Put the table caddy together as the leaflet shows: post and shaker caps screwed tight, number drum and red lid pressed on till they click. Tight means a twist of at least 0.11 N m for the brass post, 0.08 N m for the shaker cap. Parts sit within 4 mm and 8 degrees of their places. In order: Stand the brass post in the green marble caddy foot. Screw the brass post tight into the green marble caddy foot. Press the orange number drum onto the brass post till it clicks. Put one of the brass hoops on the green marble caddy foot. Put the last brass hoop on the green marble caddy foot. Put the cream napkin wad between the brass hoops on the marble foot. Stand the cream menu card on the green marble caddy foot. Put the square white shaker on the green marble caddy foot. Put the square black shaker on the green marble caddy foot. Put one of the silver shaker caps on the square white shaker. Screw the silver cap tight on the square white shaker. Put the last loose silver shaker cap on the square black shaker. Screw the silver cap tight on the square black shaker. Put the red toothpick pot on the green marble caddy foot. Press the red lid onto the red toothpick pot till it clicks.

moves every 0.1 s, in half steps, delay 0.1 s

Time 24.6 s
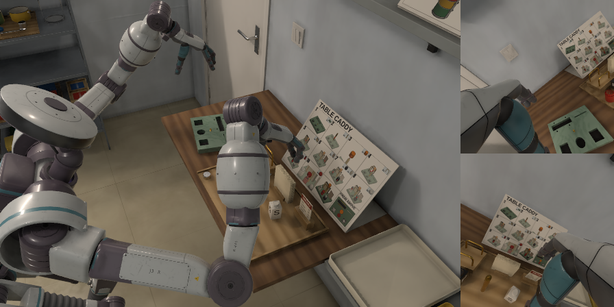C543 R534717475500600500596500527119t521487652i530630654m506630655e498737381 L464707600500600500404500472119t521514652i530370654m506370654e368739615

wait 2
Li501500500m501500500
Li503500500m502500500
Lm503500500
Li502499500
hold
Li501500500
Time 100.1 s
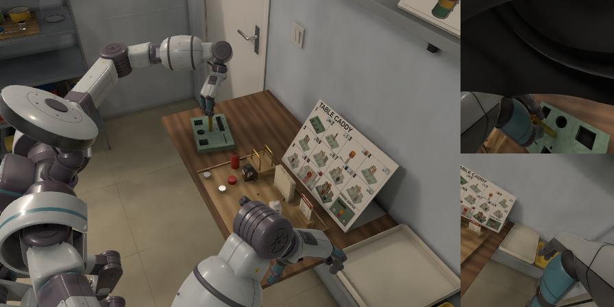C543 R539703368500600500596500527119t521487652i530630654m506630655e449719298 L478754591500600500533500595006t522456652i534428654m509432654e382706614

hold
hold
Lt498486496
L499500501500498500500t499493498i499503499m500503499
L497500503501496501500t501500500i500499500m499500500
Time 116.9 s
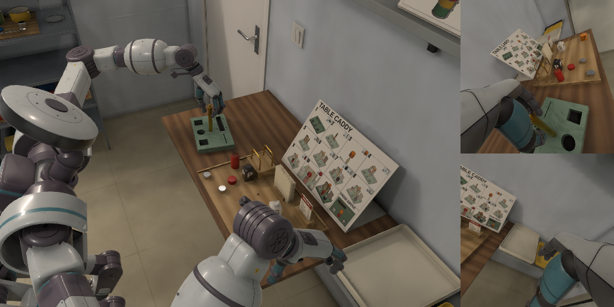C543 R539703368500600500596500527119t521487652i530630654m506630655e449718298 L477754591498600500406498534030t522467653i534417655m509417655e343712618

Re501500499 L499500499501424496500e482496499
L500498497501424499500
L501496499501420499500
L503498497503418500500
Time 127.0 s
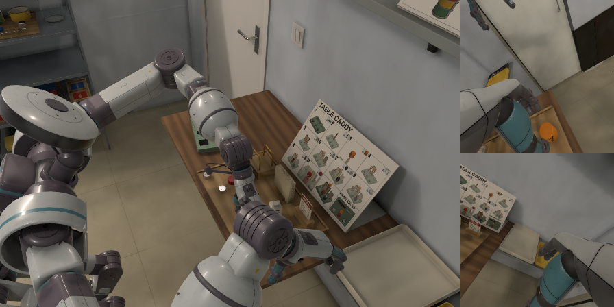C543 R539703368500600500596500527119t521487652i530630654m506630655e449718298 L513763446500600500453500588065t521485653i533400655m509400654e447689567

hold
L500522500
L500544500
L501558501
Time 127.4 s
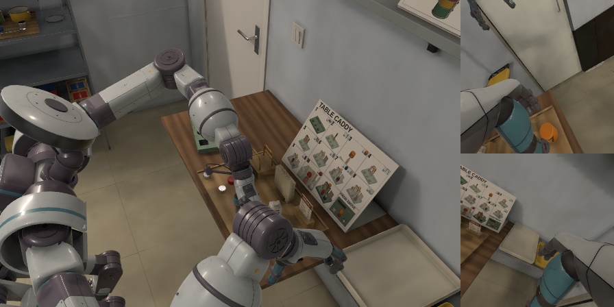C543 R539703368500600500596500527119t521487652i530630654m506630655e449718298 L512766446500600500453500588065t521485653i533400655m509400654e447692567

L504558501e510522493
L501550501
L500534500
L499520501
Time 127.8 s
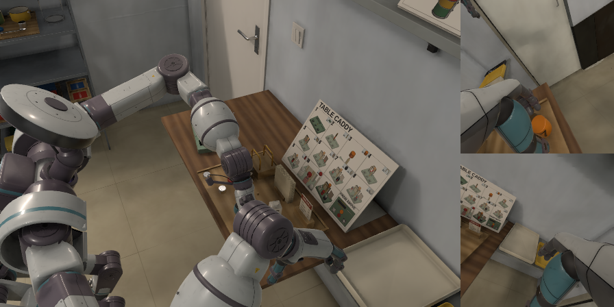C543 R539703368500600500596500527119t521487652i530630654m506630655e448717297 L513777446500600500453500588065t521485653i533400655m509400654e449696567

hold
hold
hold
Lt500496500i500504500m500503500
Lt500495500i500505500m500505500
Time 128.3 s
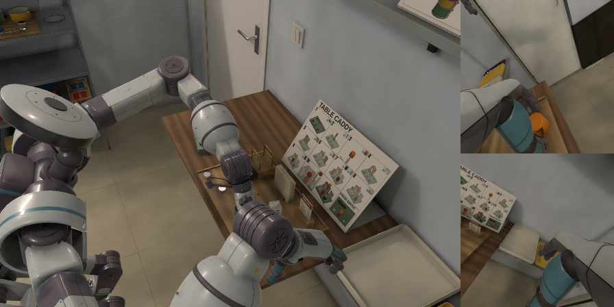C543 R539703368500600500596500527119t521487652i530630654m506630655e448717297 L513778446500600500453500588065t521485653i533400655m509400654e449697567

Lt500495500i500505500m500505500
Lt500496500i500505500m500505500
Lt500496500i500505500m500505500
Lt500496500i500506500m500505500
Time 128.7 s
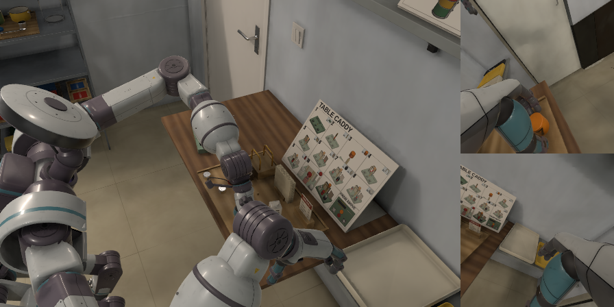C543 R539703368500600500596500527119t521487652i530630654m506630655e448717297 L513778446500600500453500588052t522479653i533407655m509406654e449697567

Lt500496500i500506500m500505500
Lt500496500i500506500m500505500
Lt500496500i500506500m500505500
Lt500495500i500506500m500505500
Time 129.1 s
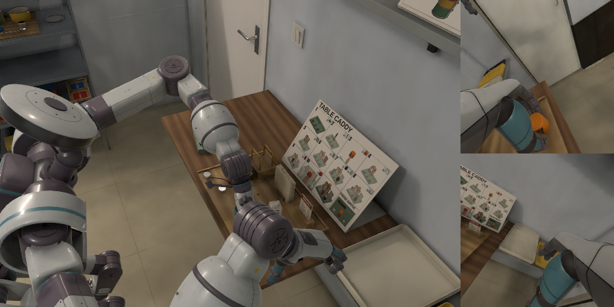C543 R539703368500600500596500527119t521487652i530630654m506630655e448717297 L513778446500600500453500588041t522474653i533414655m509413654e449697567

Lt499495500i500506500m500505500
Lt499500500i500501500m500505500
Lt500498499i500502499m500501500
Lt501487497i499507498m500504498
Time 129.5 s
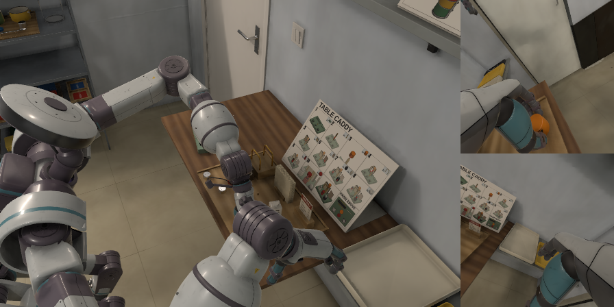C543 R539703368500600500596500527119t521487652i530630654m506630655e448717297 L513778446500600500453500588035t521473654i534418655m509418655e449697567

Lt502475494i499512497m499508496
Lt503472493i498514496m499511496
Lt503473493i498515496m499511496
L499490501t503472492i498516495m500512495
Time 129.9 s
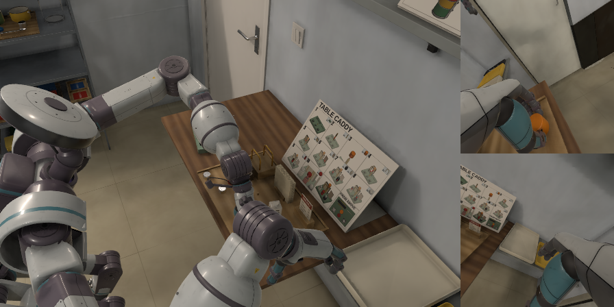C543 R539703368500600500596500527119t521487652i530630654m506630655e448717298 L513778446500600500453500588031t521470653i534419655m508418654e449697567

L499474504
L496456516500498500500t504471491m500513495
L492440531t504470491i497516495e472466526
L488436552500496500500
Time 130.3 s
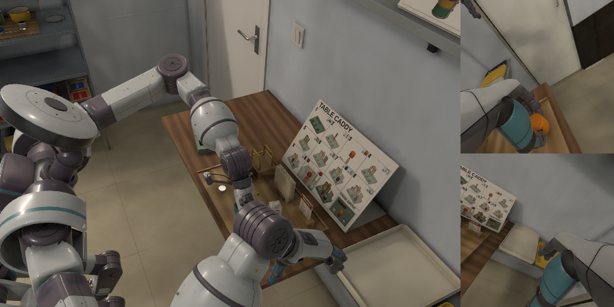C543 R539703368500600500596500527119t521487652i530630654m506630655e448718298 L512772448500600500452500588031t521470653i534419655m509418654e445692570

L482446575501494501500i497517495
L477458592501490501500e434484567
L473464602500490500500e424488572
L473466605500490500500e419492572
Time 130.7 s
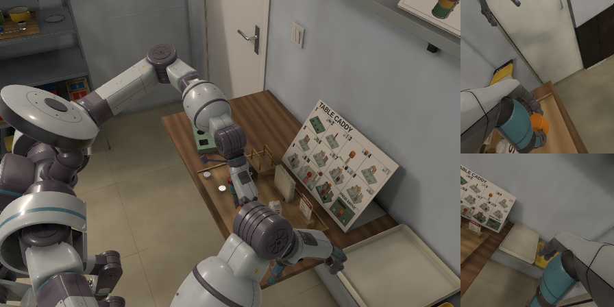C543 R539703368500600500596500527119t521487652i530630654m506630655e448718298 L508761465501600500447500585031t521470653i534419655m509418654e432688584

L474470606500490503500e417496567
L476470605500488503500e417500562
L479472605501488501500e416502557
L478470602501490501500e419506552
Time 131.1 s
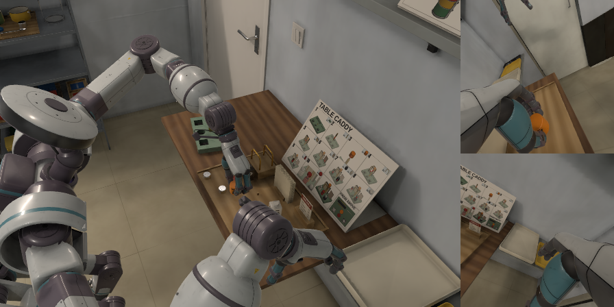C543 R539703368500600500596500527119t521487652i530630654m506630655e449718298 L503754488501600499440501580031t521470653i534419655m509418654e413688598

L474470598501490501500e418504546
L471468595501490501500e417502542
L470468594500488503500e418506538
L473468599501488501500e420510533
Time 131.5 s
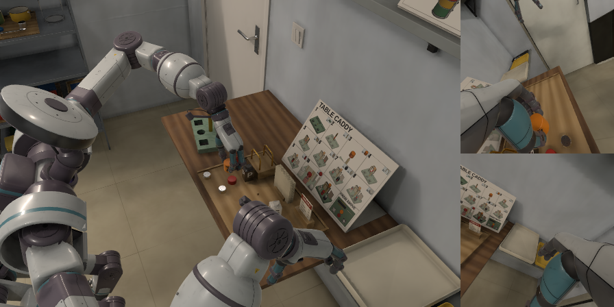C543 R539703368500600500596500527119t521487652i530630654m506630655e448718298 L497747509501600500434501575031t521470653i534419655m509418654e395690607

L477470603501490501500e424514529
L480472606501490501500e424514526
L481476608501488501500e428516522
L479478605501488501500e431518519
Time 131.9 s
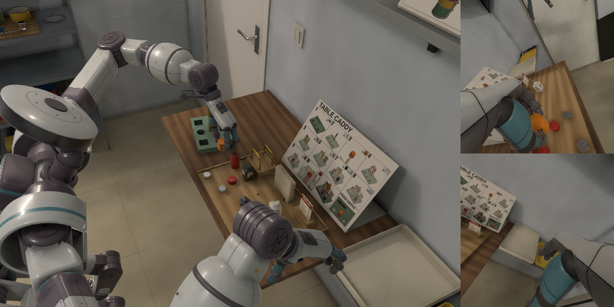C543 R539703368500600500596500527119t521487652i530630654m506630655e448718298 L492741531501600500428501570031t521470653i534419655m509418654e378693613

L477474603501490501500e435526518
L476470602501490501500e441530515
L476472602501488501500
L478470602501488501500
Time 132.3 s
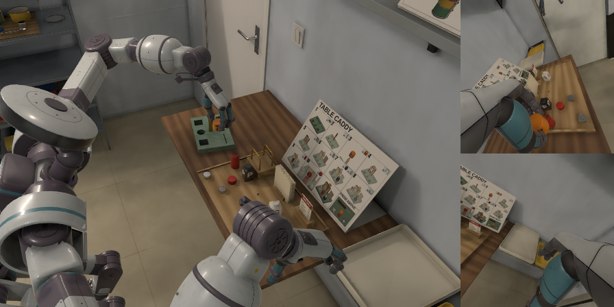C543 R539703368500600500596500527119t521487652i530630654m506630655e448718298 L487735553500600500423501564031t521470653i534419655m509418654e365699617

L481466599501490501500
L481468599500490500500t505469491
L480478603500490500500e459504502
L480496598501492501500
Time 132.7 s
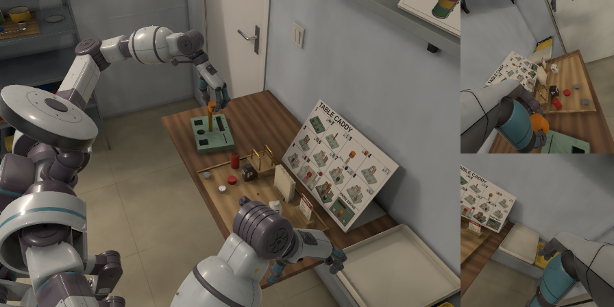C543 R539703368500600500596500527119t521487652i530630654m506630655e449718298 L482729575501600499418501557031t522470653i534419655m509418654e355702618

L481514585501494501500
L485532561501496501500
L492540531
L497534509
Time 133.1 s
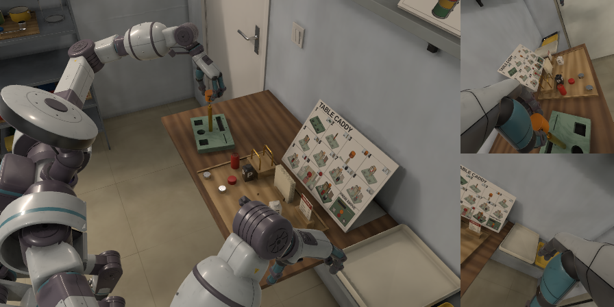C543 R539703368500600500596500527119t521487652i530630654m506630655e449718298 L478733591500600499416501554031t522470653i534419655m509418654e350705618

L500518500
hold
hold
hold
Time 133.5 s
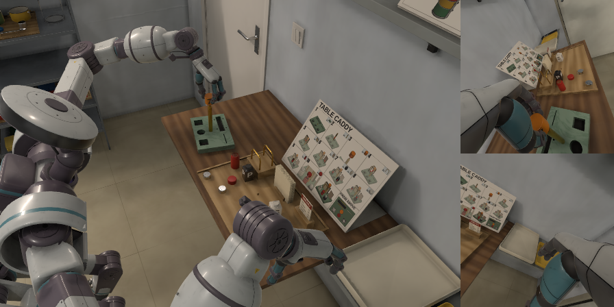C543 R539703368500600500596500527119t521487652i530630654m506630655e449718298 L478736591500600500416500554031t522470653i534419655m509418654e349706618

hold
L499504499
L497508497
L499510499
L499510499
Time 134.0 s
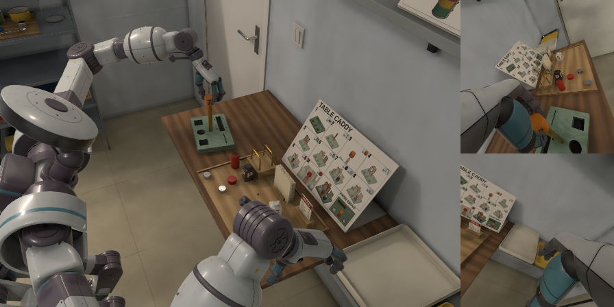C543 R539703368500600500596500527119t521487652i530630654m506630655e449718298 L478737591500600500416500554031t522470653i534419655m509418654e349706618

L499512499499500499500
L499512499
L499510499
L499512499
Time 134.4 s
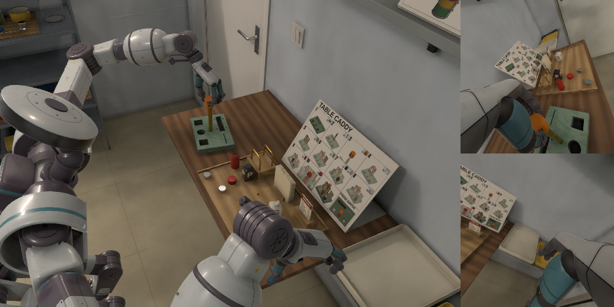C543 R539703368500600500596500527119t521487652i530630654m506630655e449718298 L478740591501600499416501554031t522469653i534419655m509418654e348707618

L500512500
L499512501
L497512500
L497514500
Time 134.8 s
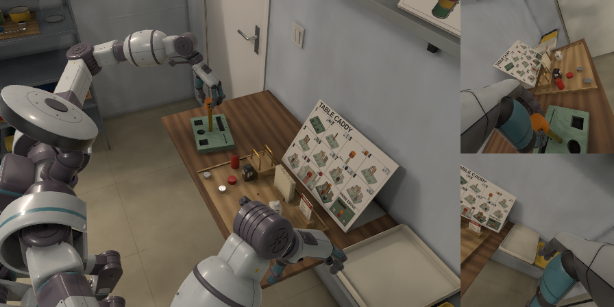C543 R539703368500600500596500527119t521487652i530630654m506630655e449718298 L478742591501600500416501554031t522469653i534419655m509418654e347708618

L496514501
L500500500500500500500
L499500501
hold
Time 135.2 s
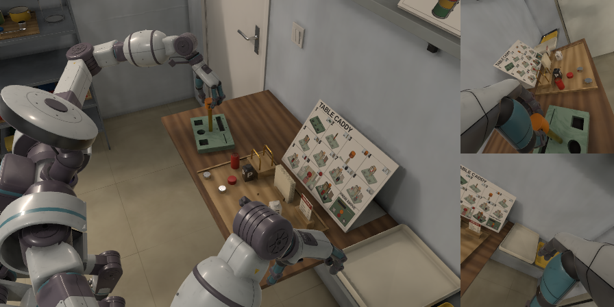C543 R539704368500600500596500527119t521487652i530630654m506630655e449718298 L478741591501600499416501554031t522469653i534419655m509418654e347708618

hold
hold
hold
L500500500
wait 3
Lt504472492m499512496
L497500500t502486497i499508498m500506498
L497502500501502501500t500501500i500500501m501500500
Li500499500m500499500
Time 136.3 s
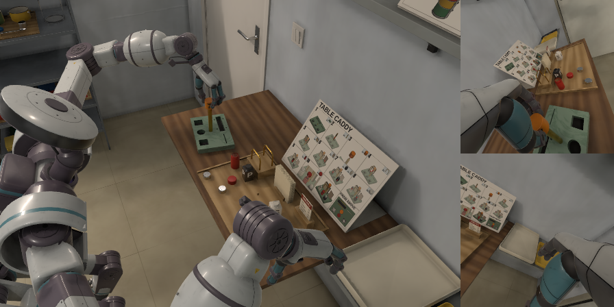C543 R539703368500600500596500527119t521487652i530630654m506630655e449718298 L478741591501600499416501554032t522470653i534418655m509418654e347708618

L497500500
L497500500500498500500t500501500i500500499m500499500
L497496500i500499500
L497480500t500505500i499495500m500495500
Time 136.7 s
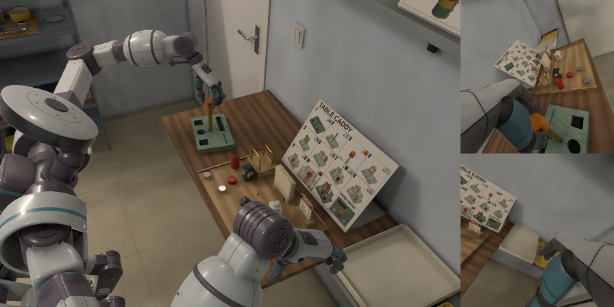C543 R539703368500600500596500527119t521487652i530630654m506630655e449718298 L478741591501600500416501554036t522471653i534415655m509415655e347708618

L501462499500498500500t500507500i499490499m500491499
L513442487500492500500t500508500i499488499m500487499
L524434470500486500500t500505500i500493499m500493500
L540444447500478500500t500502500i500498500
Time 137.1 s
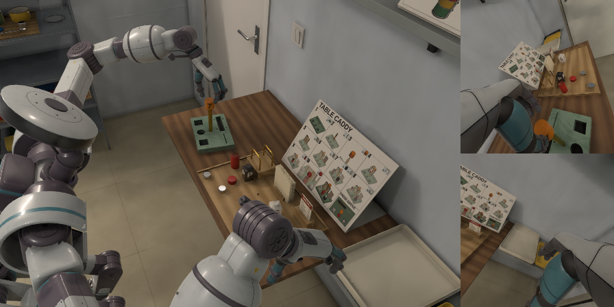C543 R539703368500600500596500527119t521487652i530630654m506630655e449718298 L480730588501600500413501549056t522479653i533404654m509403654e351705618

L550462432501468501500m500501500e547464495
L557480424501464501500m500501500e554464494
L560490419501464499500e566478492
L561504417500464497500
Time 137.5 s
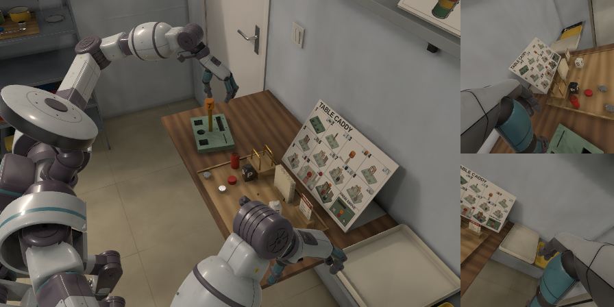C543 R539703368500600500596500527119t521487652i530630654m506630655e449718298 L492724573500600500403500526056t522480653i533404655m509404654e363699617

L561514417499464499500
L560518419500464500500
L560522422501464499500
L561526423501464499500e586470472
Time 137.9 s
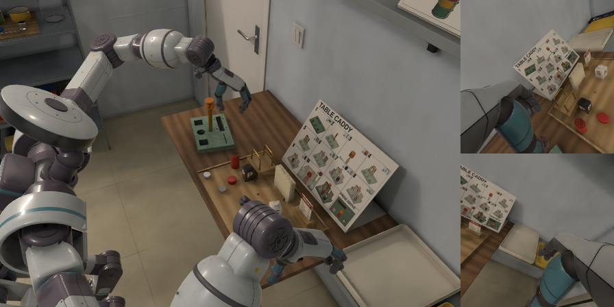C543 R539703368500600500596500527119t521487652i530630654m506630655e449718298 L505728555500600500400500499056t522480653i533404655m509404654e381694613

L563530424501464499500e594466464
L563538427501464499500
L559550431501464499500
L549564444501468499500
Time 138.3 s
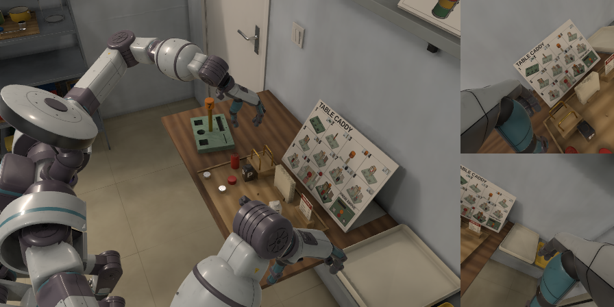C543 R539703368500600500596500527119t521487652i530630654m506630655e449718298 L518736540500600500404500472056t522480653i533404655m509404654e401689605

L539566457501474499500e566502467
L524562473500484500500
L510550484500492500500
L500530494
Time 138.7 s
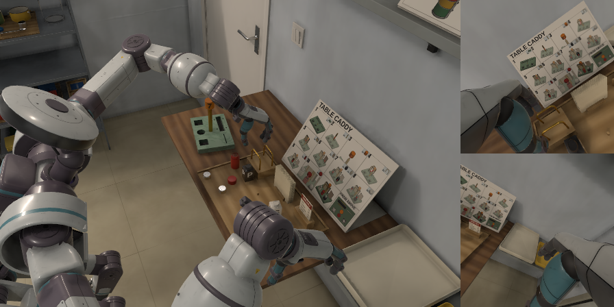C543 R539704368500600500596500527119t521487652i530630654m506630655e449718298 L524748533499600500409499459056t522480653i533404655m509404654e412691600

L499512499
hold
hold
L503524500t500498500i500502500m500501500
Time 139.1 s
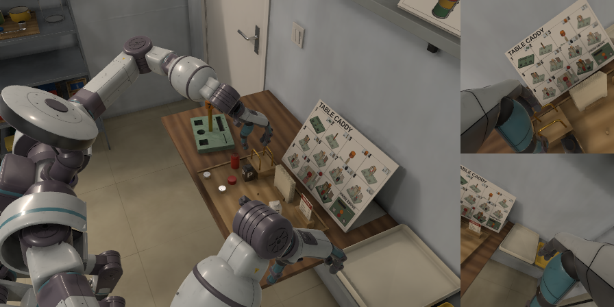C543 R539703368500600500596500527119t521487652i530630654m506630655e449718298 L523750533500600500409500459056t522480653i533404655m509404654e412692600

L503546500t500495500i500505500m500505500
L503548500t500492500i500508500m500508500e506514500
L501536501t500489500i500510500m500510500
L500518500t500489500i500511500m500510500
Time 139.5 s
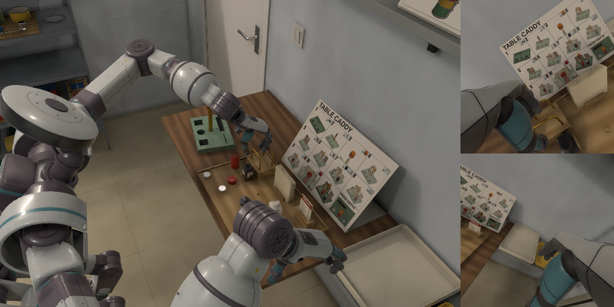C543 R539703368500600500596500527119t521487652i530630654m506630655e449718298 L524758533500600500409500459040t522472653i533412655m509412654e413695600

Lt500499500i500502500m500501500
Lt501489497i500506498m500505498
Lt500499500i500503500m500502500
Lt499498501m500503501
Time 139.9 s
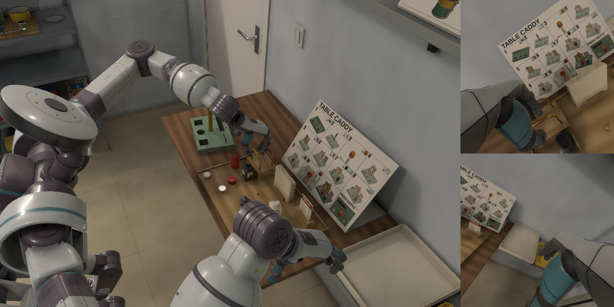C543 R539703368500600500596500527119t521487652i530630654m506630655e449718298 L524759533500600500409500459023t522463652i533420654m509418653e413696600

Lt499503501i500498501m500499501
Lt500495499i500502500m500502500
Lt500497500i500503500m500503500
L499498501t500496500i500505500m500505500
L499496501t500497500i500505500m500505500
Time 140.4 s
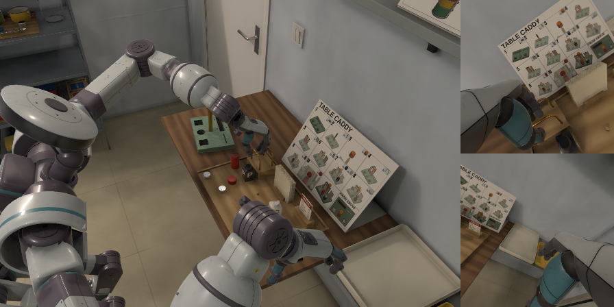C543 R539703368500600500596500527119t521487652i530630654m506630655e449718298 L524759533500600500409500459020t522462653i533422655m509421654e413696600

Lt500496500i500505500m500505500
Lt500496500i500505500m500505500
Li500505500m500505500
Lt500496500i500506500m500505500
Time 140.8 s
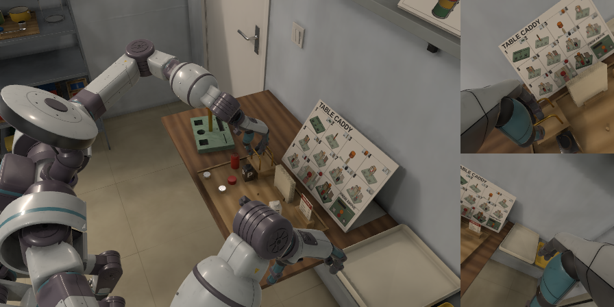C543 R539703368500600500596500527119t521487652i530630654m506630655e449718298 L524759533500600500409500459010t522457653i534428655m509427654e413695600

Lt499496500i500506500m500505500
Lt499496500i500505500m500505500
Lt500499500i500503499m500502500
L501500499t500496499i499504499m500501499
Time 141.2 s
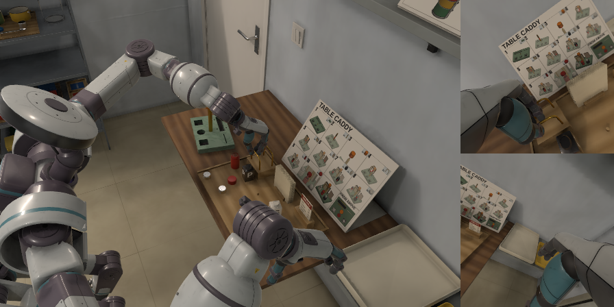C543 R539703368500600500596500527119t521487652i530630654m506630655e449718298 L524759533500600500409500459003t521455654i534432656m509432655e413695600

Lt501492497i499505498m500502498
L499500499t501491497m500503498
Lt501490497i499507497m500504498
L500496500
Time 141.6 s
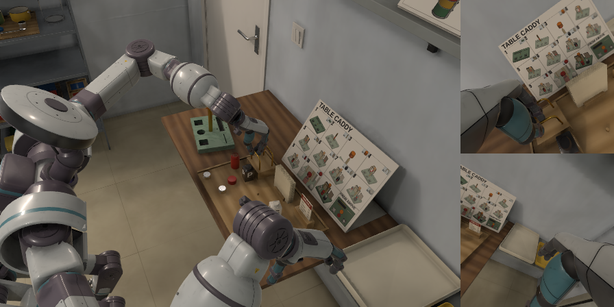C543 R539703368500600500596500527119t521487652i530630654m506630655e449718298 L524759533500600500409500459002t522455653i534433655m509432654e413695600

L500482500i498507498
L497462500
L496436501e490470499
L497418506e489462497
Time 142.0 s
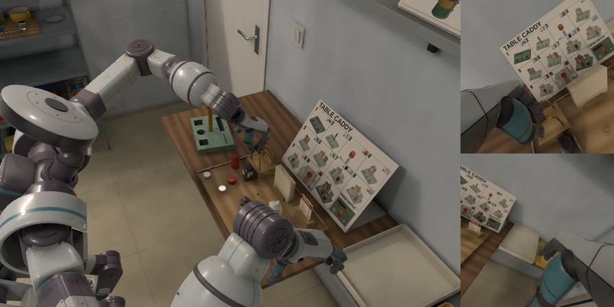C543 R539703368500600500596500527119t521487652i530630654m506630655e449718298 L524754533500600500409500459002t522455653i534433655m509432654e412692600

L489412523500502500500e475468506
L476416544500504500500e454476519
L464434571500504500500e434488530
L457450590500506500500e423502536
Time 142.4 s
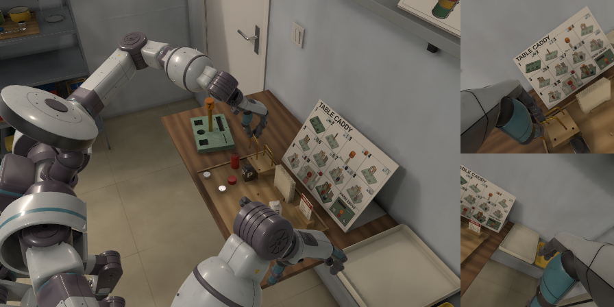C543 R539704368500600500596500527119t521487652i530630654m506630655e449718298 L520736540500600500408500461002t521455653i534434655m509432654e403687603

L452470595500506500500e413516541
L449482592500506500500e413522538
L450490591499506501500e414524533
L450494591500508503500e418528529
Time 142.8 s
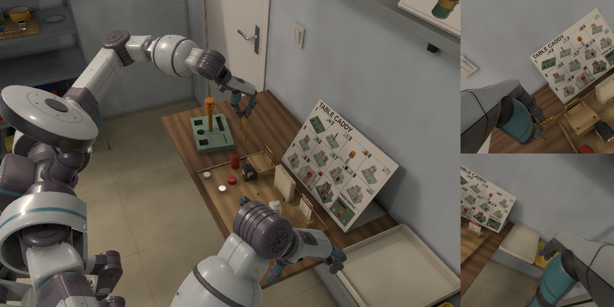C543 R539703368500600500596500527119t521487652i530630654m506630655e449718298 L510730560501600500406501465002t521455653i534434655m509432654e384691612

L449496595501508501500e417528525
L447496597500506500500e415524521
L445500600499506501500
L445504602500506500500
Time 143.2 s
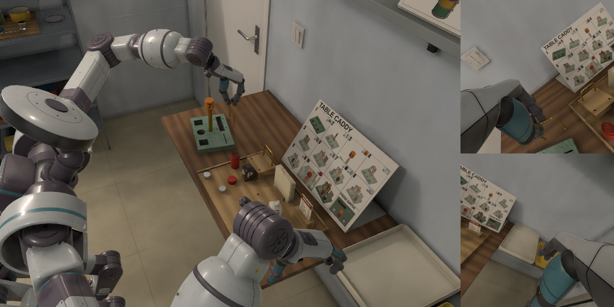C543 R539703368500600500596500527119t521487652i530630654m506630655e449718298 L498729580500600500405500470002t521455653i534434655m509432654e366697616

L446518601500506500500
L450530597499506501500
L456546588501506501500
L461558580501506501500
